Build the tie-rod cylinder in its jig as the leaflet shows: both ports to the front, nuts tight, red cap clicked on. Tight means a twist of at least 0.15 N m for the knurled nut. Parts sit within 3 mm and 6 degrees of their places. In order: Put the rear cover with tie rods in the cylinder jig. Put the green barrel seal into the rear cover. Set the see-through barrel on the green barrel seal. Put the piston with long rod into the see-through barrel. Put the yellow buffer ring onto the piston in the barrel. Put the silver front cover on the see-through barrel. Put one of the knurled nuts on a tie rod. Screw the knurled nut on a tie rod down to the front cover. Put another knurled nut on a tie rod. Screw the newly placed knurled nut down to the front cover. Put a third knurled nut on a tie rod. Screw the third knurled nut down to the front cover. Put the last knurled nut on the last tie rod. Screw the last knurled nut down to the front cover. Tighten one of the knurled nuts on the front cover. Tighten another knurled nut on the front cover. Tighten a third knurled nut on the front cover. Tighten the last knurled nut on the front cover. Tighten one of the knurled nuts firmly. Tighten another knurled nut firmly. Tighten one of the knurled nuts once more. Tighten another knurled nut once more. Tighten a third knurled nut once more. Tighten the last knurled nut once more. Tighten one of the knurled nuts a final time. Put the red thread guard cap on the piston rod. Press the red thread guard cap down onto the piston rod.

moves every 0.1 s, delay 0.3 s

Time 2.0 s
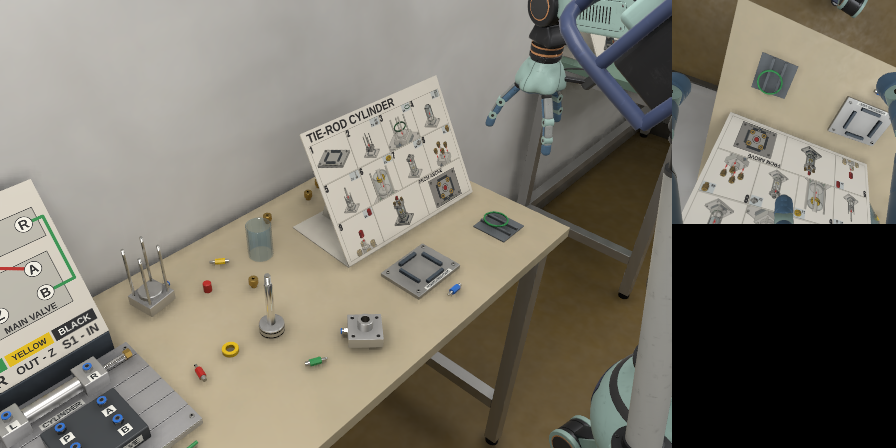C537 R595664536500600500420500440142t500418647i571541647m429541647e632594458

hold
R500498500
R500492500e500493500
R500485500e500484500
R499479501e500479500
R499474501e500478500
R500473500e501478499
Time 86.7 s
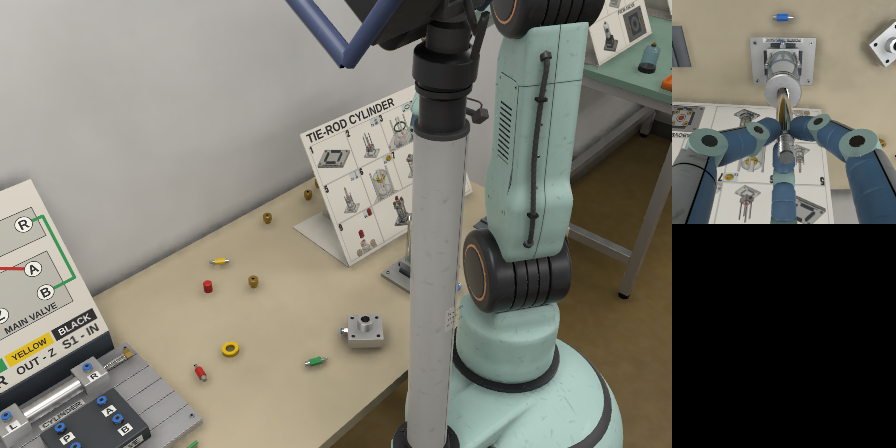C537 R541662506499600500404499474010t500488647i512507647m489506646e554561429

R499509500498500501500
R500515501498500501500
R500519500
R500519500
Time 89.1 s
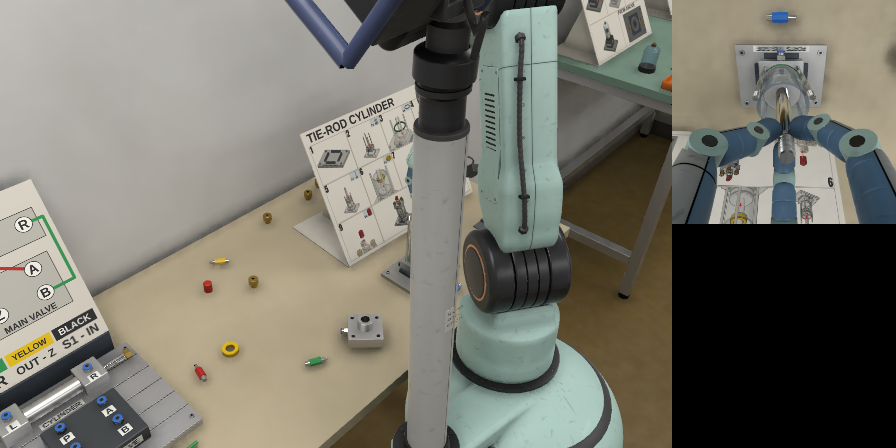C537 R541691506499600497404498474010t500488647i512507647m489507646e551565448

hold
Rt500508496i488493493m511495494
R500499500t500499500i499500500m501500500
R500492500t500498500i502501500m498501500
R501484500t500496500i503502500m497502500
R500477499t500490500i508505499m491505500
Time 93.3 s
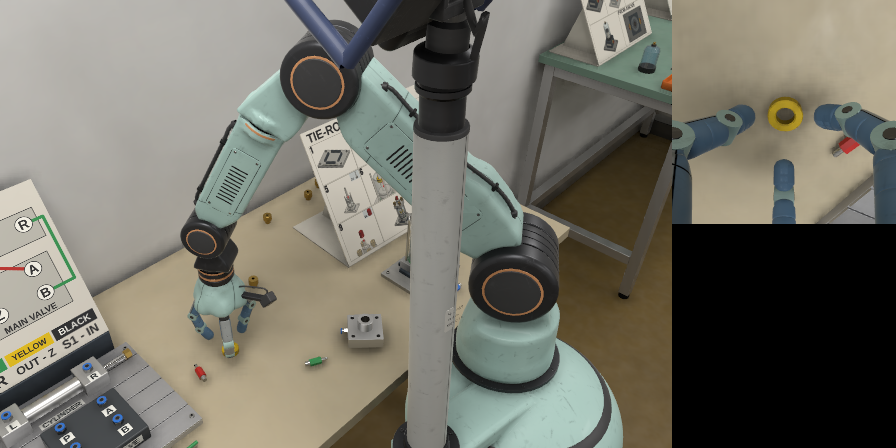C537 R446726452500600500430500429052t500467647i530517647m471517647e493591441

hold
hold
Rt500506500i495497500m504497500
hold
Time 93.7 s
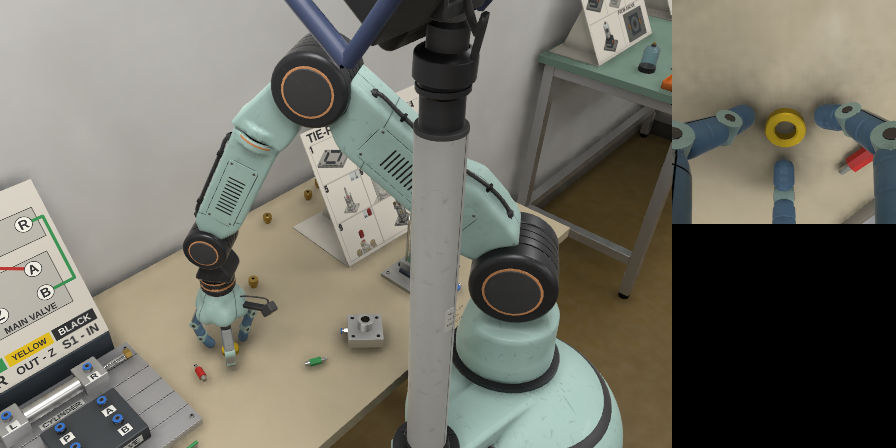C537 R446730452500600500430500429052t500467647i530517647m471517647e491593442

Rt500506500i495497500m505497500
Rt500506500i495497500m505498500
Rt500506500i495497500m505498500
Rt500506500i495497500m505498500
Rt500506500i495497500m504497500
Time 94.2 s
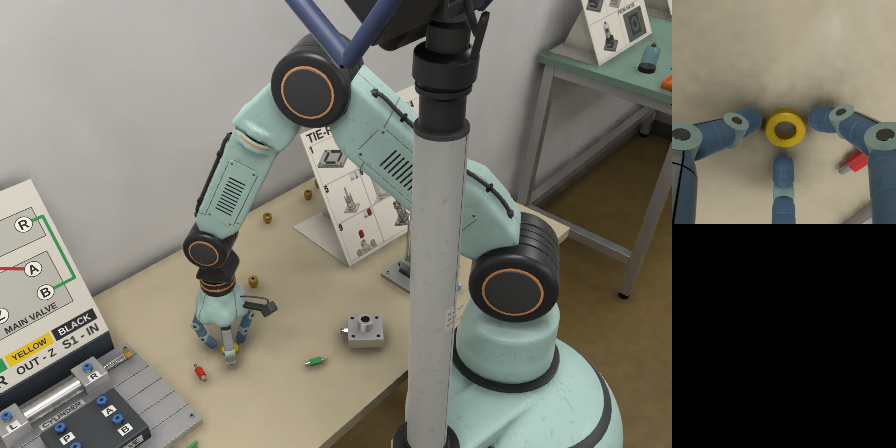C537 R446730452500600500430500429040t500473647i525514647m475514647e491593441

Rt500501499i500499499m504497500
Rt500500499m504497500
Ri500499499m505497500
Rm505497500
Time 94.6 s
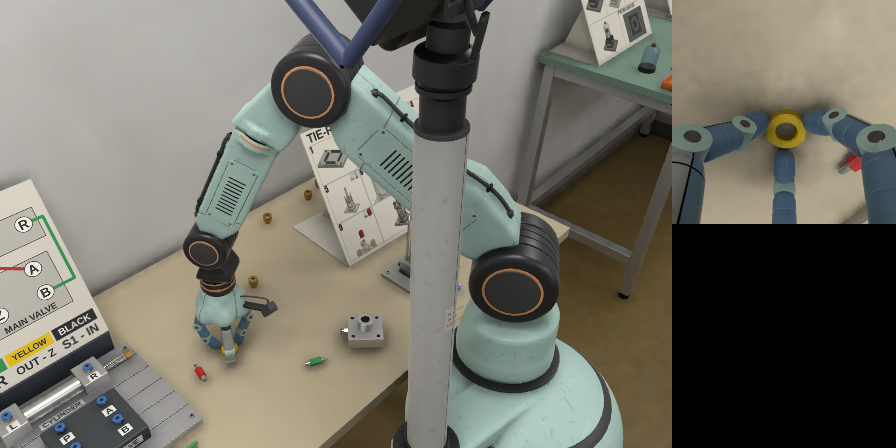C537 R446730452500600500430500429030t500478648i521513648m480511647e491593441

Rm505497500
Rt500504498i495497498m504498498
R500499500t500507498i492495497m506497496
R501492500
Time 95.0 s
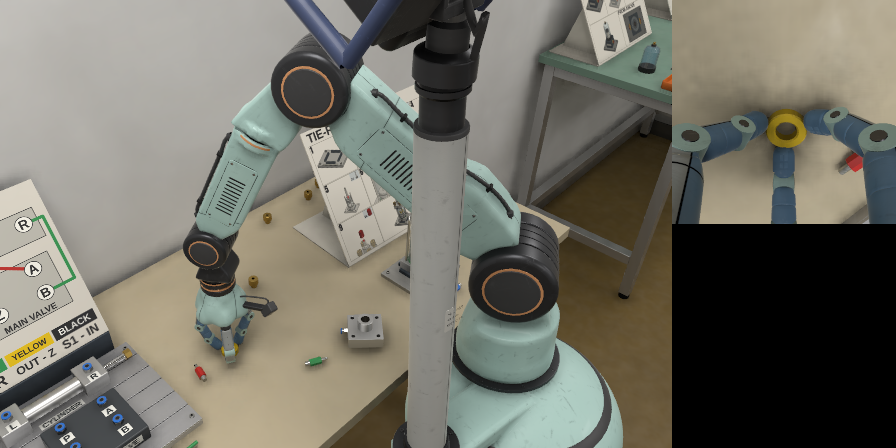C537 R446730452500600500430500429028t500477647i522513647m484509647e491593441

R503483502500501500500
R510473506500503500500
R518467511500504500500
R525463515500505500500t500506497i492495496m506497497
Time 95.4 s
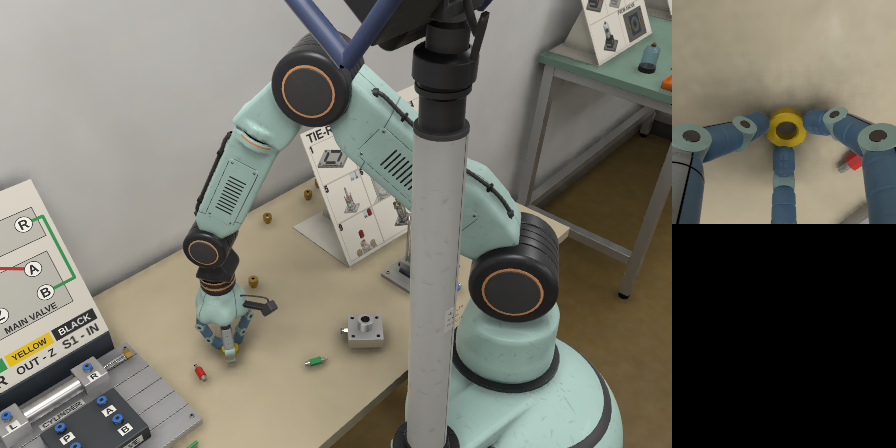C537 R446728452500600500430500429026t500479647i522513647m485508646e493591441

R530460518499506499500i491495496m507496497
R532460518499506499500t500507497i490494496m508496496
R533459519500506499500
R533460519500507499500
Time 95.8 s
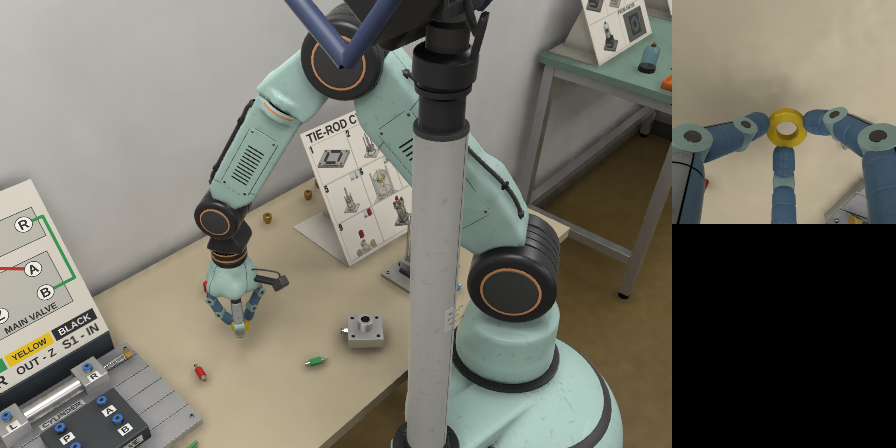C537 R455713457499600500425500434026t500479647i521513646m485508646e507579442

R534461519500507499500i490493496
R536463520500506499500
R537467522500506499500
R540471524500506499500
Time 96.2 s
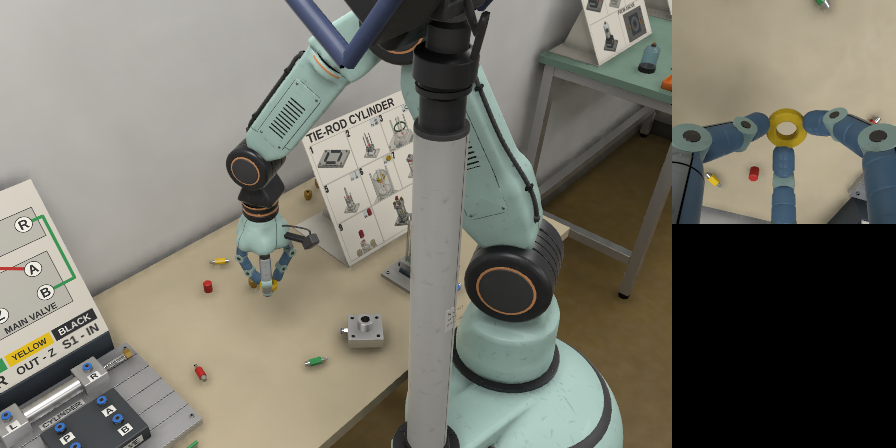C537 R471693466499600500418499443026t500479646i521513646m485508646e526569439

R542476524500506499500
R544481526500507499500
R545487527501507499500
R546493528501506499500
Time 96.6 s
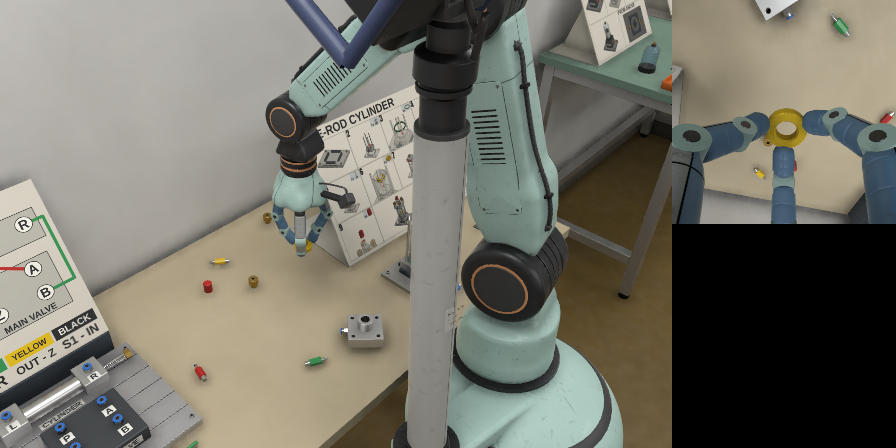C537 R485682474499600499414499449025t500479646i521512646m485508646e542563435

R548497528500506498500
R548500528500506498500
R548501528501506499500
R547504528501506499500
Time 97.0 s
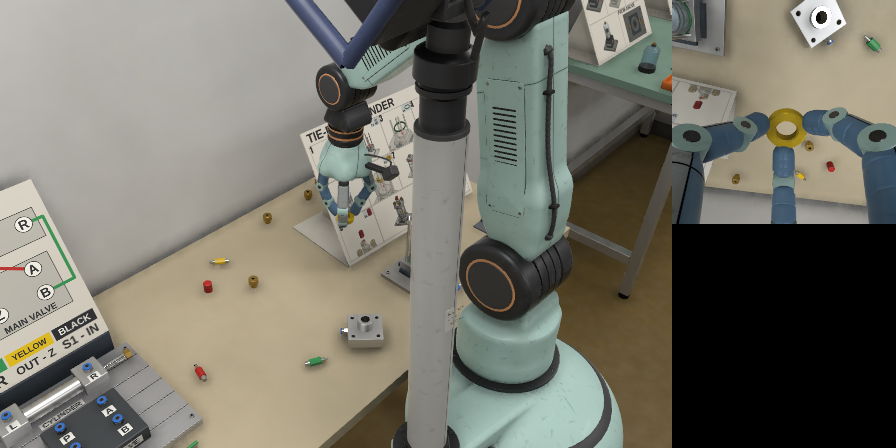C537 R505677486499600500409499458025t500479646i521512646m485508646e550562432

R546506527500506499500
R541507525500506499500
R536507521501505498500
R527507516501503498500
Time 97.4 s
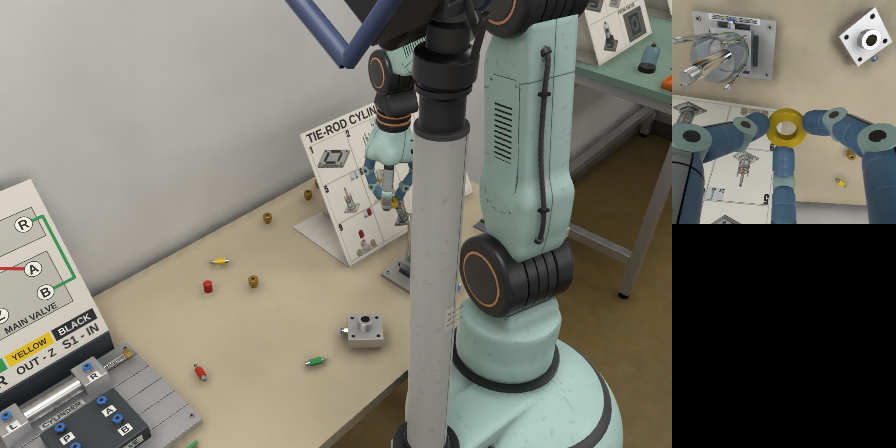C537 R526677498499600499406499466025t500479646i521512646m485508646e551562434

R518506511501502499500
R509504506
hold
hold
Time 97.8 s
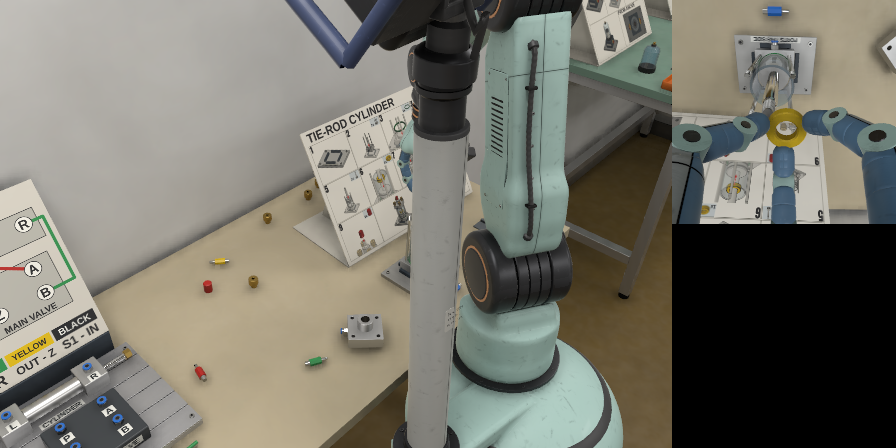C537 R539680505499600500404499472025t500479646i521512646m485508646e552563440

hold
R500504501
R501509501
R501512500
